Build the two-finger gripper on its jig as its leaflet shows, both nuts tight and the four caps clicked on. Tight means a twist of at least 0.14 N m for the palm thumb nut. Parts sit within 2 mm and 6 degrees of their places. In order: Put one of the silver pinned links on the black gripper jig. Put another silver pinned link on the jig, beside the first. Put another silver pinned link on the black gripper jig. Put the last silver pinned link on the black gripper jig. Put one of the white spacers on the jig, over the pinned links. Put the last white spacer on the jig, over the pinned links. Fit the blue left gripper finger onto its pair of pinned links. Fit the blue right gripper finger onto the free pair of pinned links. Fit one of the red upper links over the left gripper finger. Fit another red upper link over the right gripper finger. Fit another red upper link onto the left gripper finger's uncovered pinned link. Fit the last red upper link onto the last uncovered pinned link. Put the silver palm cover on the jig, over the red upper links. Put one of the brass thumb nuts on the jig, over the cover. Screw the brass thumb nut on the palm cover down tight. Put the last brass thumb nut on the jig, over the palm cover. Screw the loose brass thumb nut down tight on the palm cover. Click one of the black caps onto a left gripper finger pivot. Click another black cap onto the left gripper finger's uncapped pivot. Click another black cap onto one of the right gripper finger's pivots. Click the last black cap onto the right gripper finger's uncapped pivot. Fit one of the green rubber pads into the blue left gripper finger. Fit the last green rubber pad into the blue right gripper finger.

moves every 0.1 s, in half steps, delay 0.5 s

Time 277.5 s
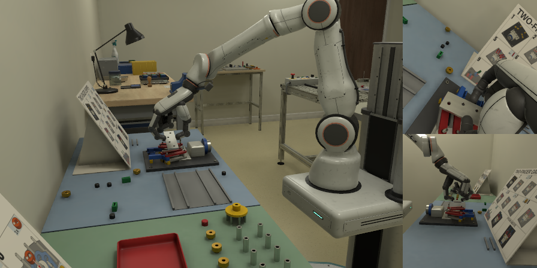C516 R471591549498600503404499473017t524539654i524592656m509564589r486561580l469560572e590485521

hold
hold
hold
hold
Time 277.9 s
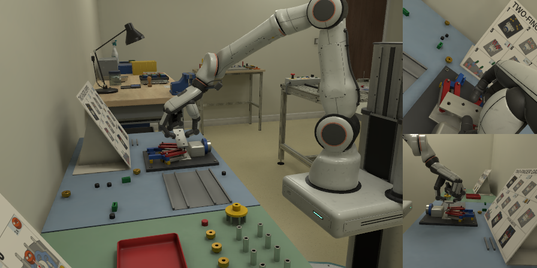C516 R477591554498600504404499473017t524539654i524592656m509564589r486561580l469560572e593485520

R501500497
hold
hold
hold
